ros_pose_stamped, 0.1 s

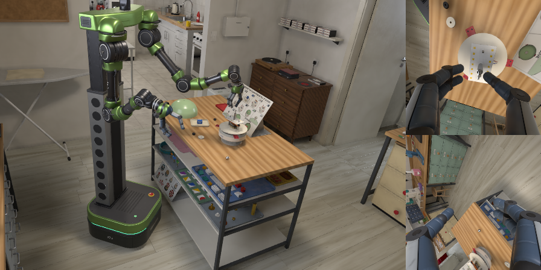R 505 -362 327, 62 -12 -78, -78 -1 -62, 72, tips 0 -45 145, 12 44 147, -12 44 147. L 684 263 268, -8 -11 -99, 57 81 -14, 35, tips 0 27 146, 12 -25 146, -12 -26 146. Base. Camera 1009 -1755 1093, -22 86 -47, 95 29 9
right_pose: {position: {x: 0.5050, y: -0.3616, z: 0.3268}, orientation: {x: -0.654, y: 0.678, z: -0.273, w: 0.192}}
right_gripper: {position: 0.0722}
right_thumb: {thumb_x: 0.0000, thumb_y: -0.0450, thumb_z: 0.1451}
right_index: {index_x: 0.0115, index_y: 0.0441, index_z: 0.1466}
right_middle: {middle_x: -0.0115, middle_y: 0.0444, middle_z: 0.1468}
left_pose: {position: {x: 0.6842, y: 0.2626, z: 0.2685}, orientation: {x: -0.301, y: -0.951, z: 0.066, w: 0.023}}
left_gripper: {position: 0.0355}
left_thumb: {thumb_x: 0.0000, thumb_y: 0.0268, thumb_z: 0.1457}
left_index: {index_x: 0.0115, index_y: -0.0253, index_z: 0.1464}
left_middle: {middle_x: -0.0115, middle_y: -0.0262, middle_z: 0.1463}
base: {forward: 0.0000, left: 0.0000, turn_left: 0.000}

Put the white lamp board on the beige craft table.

right_pose: {position: {x: 0.5048, y: -0.3617, z: 0.3268}, orientation: {x: -0.654, y: 0.678, z: -0.273, w: 0.192}}
right_gripper: {position: 0.0727}
right_thumb: {thumb_x: 0.0000, thumb_y: -0.0450, thumb_z: 0.1452}
right_index: {index_x: 0.0115, index_y: 0.0442, index_z: 0.1465}
right_middle: {middle_x: -0.0115, middle_y: 0.0448, middle_z: 0.1468}
left_pose: {position: {x: 0.7023, y: 0.2652, z: 0.2637}, orientation: {x: -0.310, y: -0.949, z: 0.064, w: 0.020}}
left_gripper: {position: 0.0359}
left_index: {index_x: 0.0115, index_y: -0.0256, index_z: 0.1464}
left_middle: {middle_x: -0.0115, middle_y: -0.0268, middle_z: 0.1462}
base: {forward: -0.0001, left: -0.0001, turn_left: 0.000}
